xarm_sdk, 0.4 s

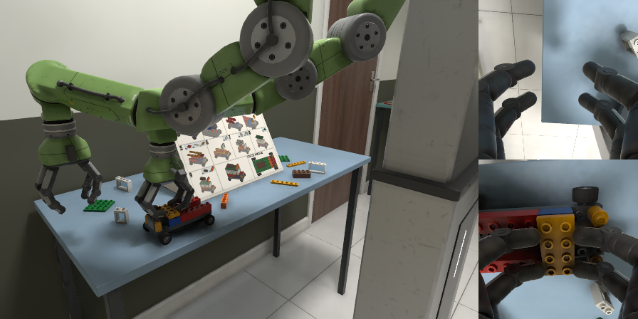R 374 247 53, 0 2 -100, 4 100 2, 26, tips 19 -22 129, 18 20 129, -18 21 129, -18 -21 129. L 467 424 114, 0 0 -100, 5 -100 0, 45, tips 19 31 147, 18 -30 147, -18 -31 147, -18 30 147. Base. Camera -237 587 413, 69 -66 -31, -69 -72 0
right.set_servo_cartesian([374.1, 246.8, 53.0, 179.1, 0.1, 177.6])
right.set_gripper_position(177)
right.move_thumb(18.5, -22.3, 128.9)
right.move_index(18.4, 19.9, 128.7)
right.move_middle(-18.4, 20.9, 128.9)
right.move_ring(-18.4, -20.6, 128.7)
left.set_servo_cartesian([467.4, 424.2, 113.5, -179.9, 0.0, 2.7])
left.set_gripper_position(305)
left.move_thumb(18.6, 30.8, 146.6)
left.move_index(18.4, -30.4, 146.9)
left.move_middle(-18.4, -30.9, 146.6)
left.move_ring(-18.4, 30.5, 146.7)
base.move(0.0, 0.0, 0.0)

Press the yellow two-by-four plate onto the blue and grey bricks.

right.set_servo_cartesian([370.8, 241.6, 37.9, 179.7, -0.2, 177.5])
right.set_gripper_position(75)
right.move_thumb(18.5, -16.2, 127.0)
right.move_index(18.4, 10.0, 124.8)
right.move_middle(-18.4, 9.9, 124.3)
right.move_ring(-18.4, -9.4, 124.2)
left.set_servo_cartesian([468.4, 424.6, 112.8, -180.0, 0.1, 2.7])
left.set_gripper_position(308)
left.move_thumb(18.6, 31.4, 146.5)
left.move_index(18.4, -30.6, 146.9)
left.move_middle(-18.4, -31.4, 146.6)
base.move(0.2, 0.0, 0.0)
